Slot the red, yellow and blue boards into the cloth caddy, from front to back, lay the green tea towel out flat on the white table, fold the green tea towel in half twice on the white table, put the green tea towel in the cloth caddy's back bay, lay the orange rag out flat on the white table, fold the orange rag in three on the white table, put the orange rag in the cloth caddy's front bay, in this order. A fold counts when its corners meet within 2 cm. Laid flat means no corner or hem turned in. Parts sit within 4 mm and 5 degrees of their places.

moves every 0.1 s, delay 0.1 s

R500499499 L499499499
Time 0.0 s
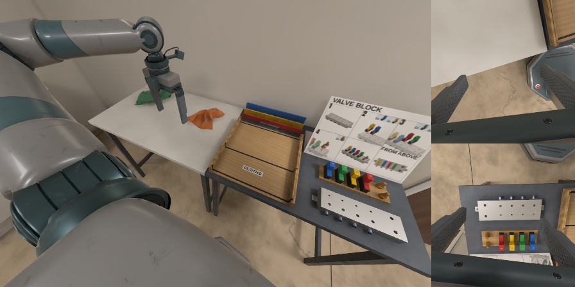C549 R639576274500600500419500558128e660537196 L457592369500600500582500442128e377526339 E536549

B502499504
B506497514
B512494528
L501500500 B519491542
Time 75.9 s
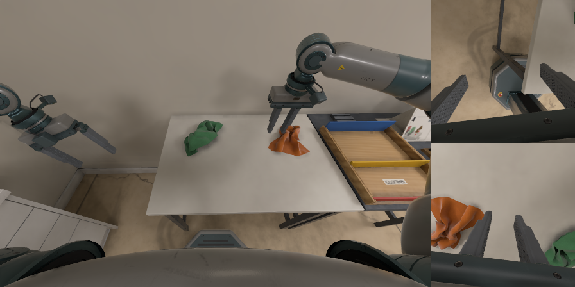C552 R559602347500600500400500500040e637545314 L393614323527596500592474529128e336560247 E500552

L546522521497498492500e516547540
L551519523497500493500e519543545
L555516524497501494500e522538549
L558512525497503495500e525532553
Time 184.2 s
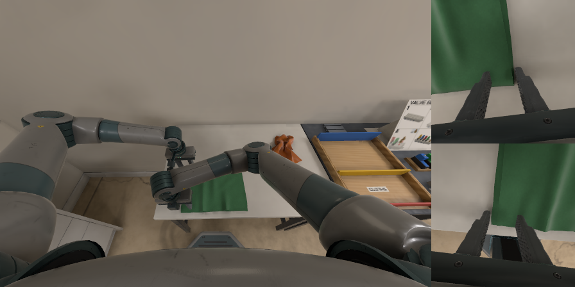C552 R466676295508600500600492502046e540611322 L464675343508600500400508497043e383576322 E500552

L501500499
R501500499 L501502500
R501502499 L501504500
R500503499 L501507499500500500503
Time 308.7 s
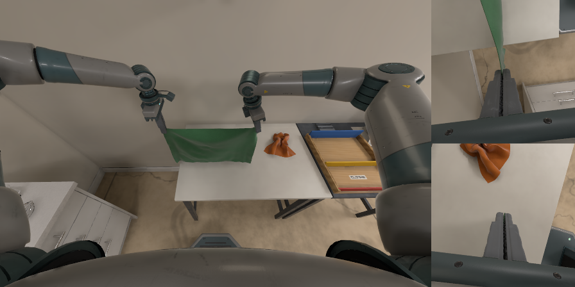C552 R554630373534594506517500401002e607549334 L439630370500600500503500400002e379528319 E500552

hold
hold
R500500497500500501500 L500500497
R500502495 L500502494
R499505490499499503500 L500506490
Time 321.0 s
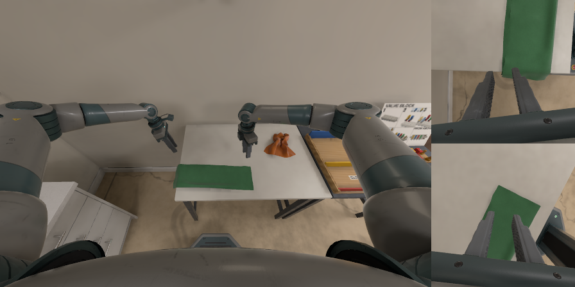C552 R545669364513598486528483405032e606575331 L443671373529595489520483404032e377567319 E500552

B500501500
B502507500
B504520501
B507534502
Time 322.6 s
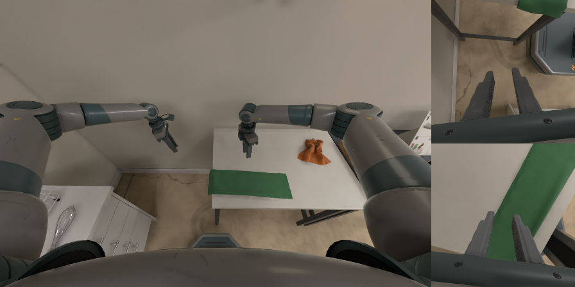C552 R545669363513598486528483405032e607575331 L443670373529595489520483404032e378567319 E500552

hold
hold
hold
hold
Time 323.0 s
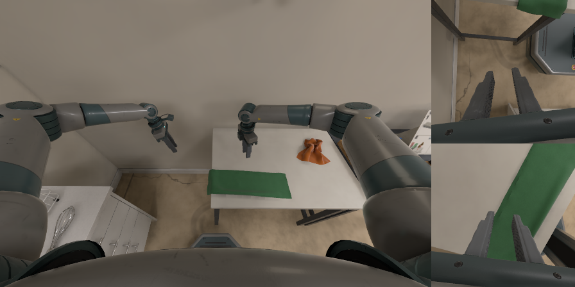C552 R545669364513598486528483405032e606575331 L443671373529595489520483404032e378567319 E500552

hold
hold
L502499498499499499538
L502499497498498498500
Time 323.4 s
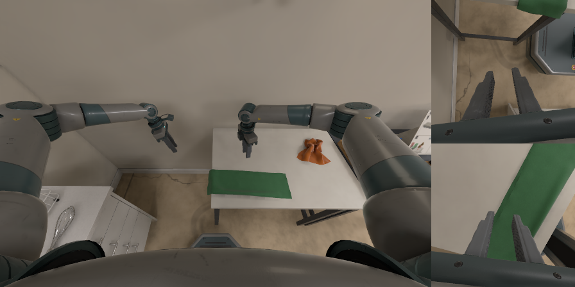C552 R544669364513598486528483405032e605575331 L442670373529595489520483404032e377567319 E500552

L504500496497496497500
L506500494495494495500
L510501491493492492500
L513501489491490490500
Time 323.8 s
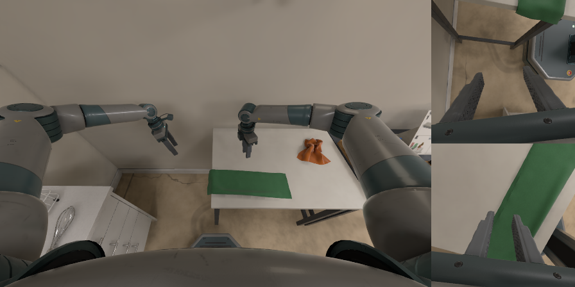C552 R545669364513598486528483405032e606575331 L444671372533593487524478405070e377568319 E500552

L514500488489488488500
L515499488488486487500
L516500487487485487500
L517500486487485486500
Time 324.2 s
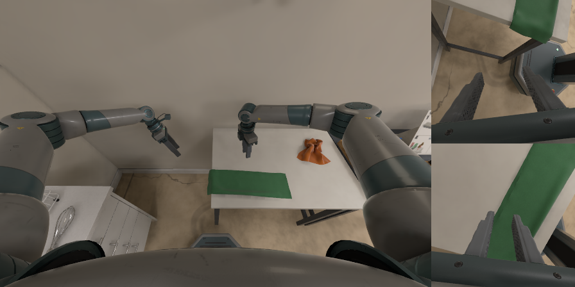C552 R544669364513598486528483405032e606575331 L448671369547586481532464413070e376573317 E500552

L517500486487485486500
L516500486488485486500
L516500486488485486500
L515500486488485486500e498521489
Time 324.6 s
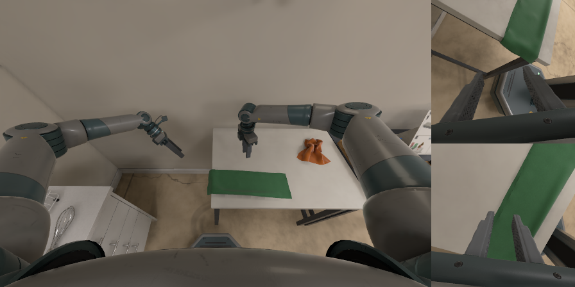C552 R545669364513598486528483405032e606575331 L453672365562575479539447425070e375580313 E500552

L516499487487486486500
L515499488487486486500
L516499488487485486500
L516499488487485486500
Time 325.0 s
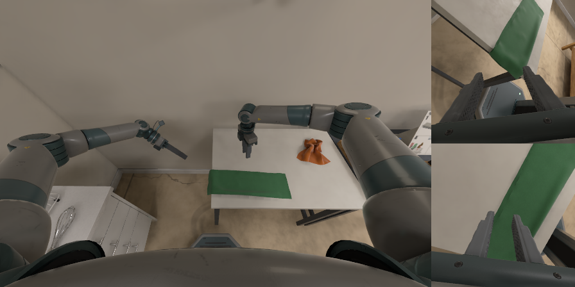C552 R545669364513598486528483405032e606575331 L458672361576562480540431440070e373587309 E500552

L515499489487485486500e497532479
L515499490487485486500e498536476
L514500490487485486500e499538474
L515499490488485486500e501537472
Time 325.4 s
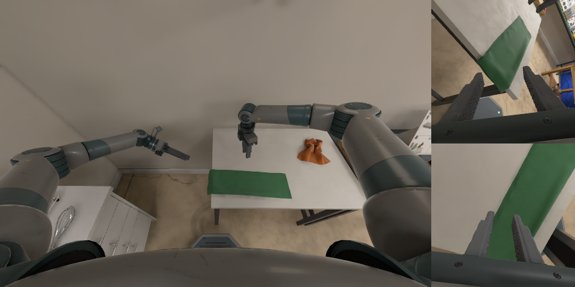C552 R545669364513598486528483405032e606575331 L463672358587547486537418457070e372595303 E500552

L515499489488485486500e502537471
L515499489487485486500e503536469
L514500489487485486500e504536468
L513500490487485486500e505536467
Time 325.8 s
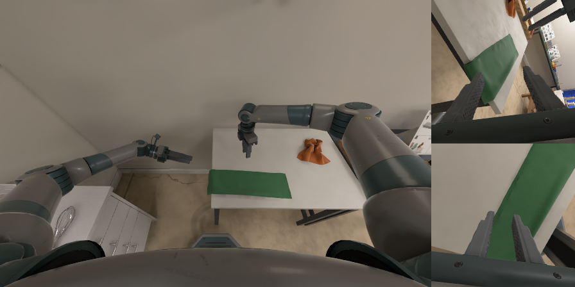C552 R545669364513598486528483405032e606575332 L468672355595532495530408475070e371606293 E500552

L513500491488486487500e507535466
L513500491489486487500
L512499492490488489500e509529471
L509499493492490491500
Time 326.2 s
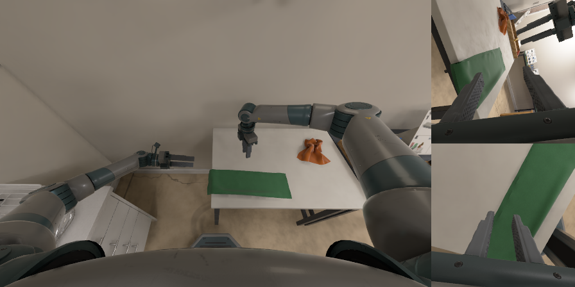C552 R545668364513598486528483405032e606575332 L472672353598518507518402491070e372617282 E500552

L506499495494493493500e508519481
L504499496496495495500
hold
L502499499
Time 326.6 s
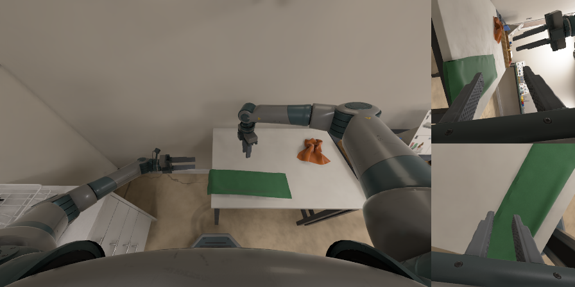C552 R545668364513598486528483405032e606575332 L473672351598511513511401499070e374623275 E500552

hold
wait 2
R500499499
R498500498500500501500
R494502496499499503500
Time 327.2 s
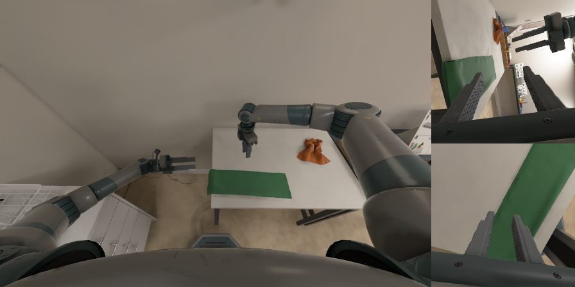C552 R544668364513598486528483405032e606575332 L474672351598511514511401500070e375624274 E500552

R489504494499498505500
R483506491498497508500
R477508489498497511500
R471509487498496514500
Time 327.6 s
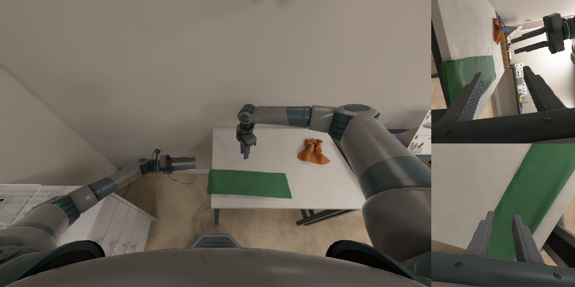C552 R541670362507599484531483406032e606577331 L474672351598511514511401500070e375624274 E500552

R466510485498496516500
R460510483498495519500
R455509482498495521500
R451507480498495524500
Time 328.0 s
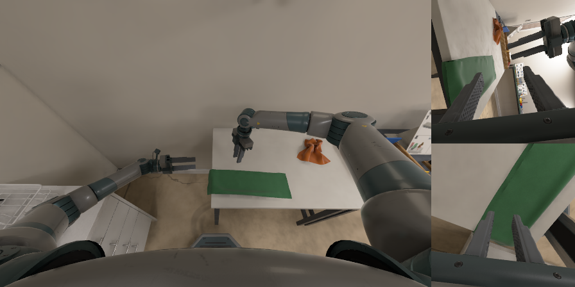C552 R529674358491598482538486408032e606582329 L474672351598511514511401500070e374624274 E500552

R447504480499495526500
R444500481500496528500
R442496483501497530500
R442491485502499532500
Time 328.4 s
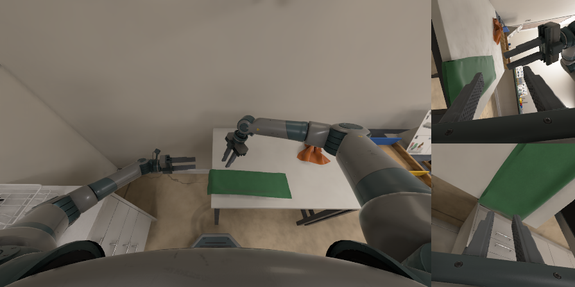C552 R512675352466591479545497411032e607590325 L474672351598511514511401500070e375624274 E500552

R444486489504501534500
R447480494506503534500
R451475499508506535500
R457471506510509534500
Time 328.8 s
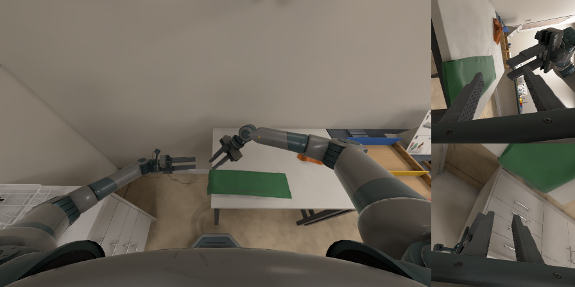C552 R494671348436574482543516411032e609601319 L474672351598511514511401500070e375624275 E500552

R465468512511512534500
R476466520513515532500
R487466527514519530500
R500467533515523528500e508538454
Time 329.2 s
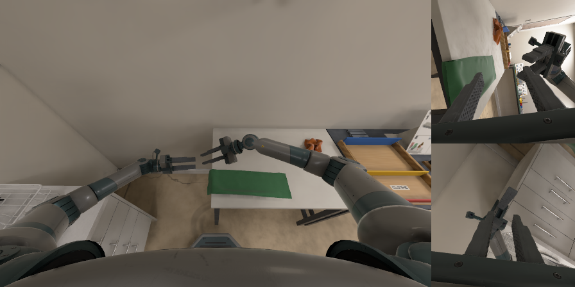C552 R483661352412548499522538410032e612613308 L474672352598511514511401500070e375624275 E500552

R514470539515527525500
R530474543516530521500e509534448
R546481546516534517500
R561488546515537512500
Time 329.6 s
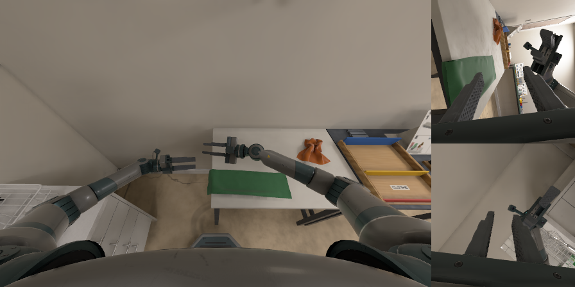C552 R487652365407521530485554417032e615624294 L474672352598511514511401500070e375624275 E500552

R551497537511536509500
R511503521507529509500e480526474
R467504504503522510500e458528493
R436501491502517511500e442529505
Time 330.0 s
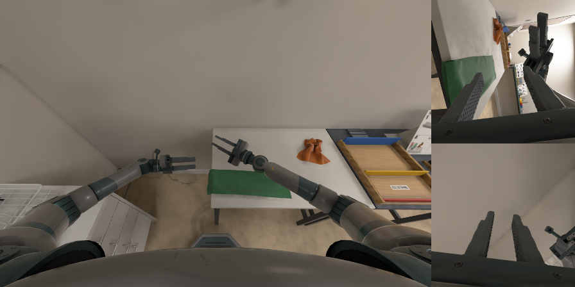C552 R498651376422506562453559435032e616632280 L473672352598511514511401500070e374624275 E500552

R424496481502515512500e437524512
R422489473502513513500e436520515
R425481466503512514500e436516515
R430475461504511514500e436513514
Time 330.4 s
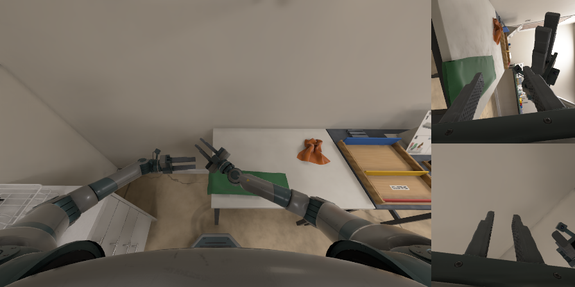C552 R475650371433495574435552445032e598641281 L474672352598510514511401500070e375624275 E500552

R437471457505510514500e437510512
R449478456505511511500e442507508
R464492456505512506500e449506503
R478504458504514500500e456505499
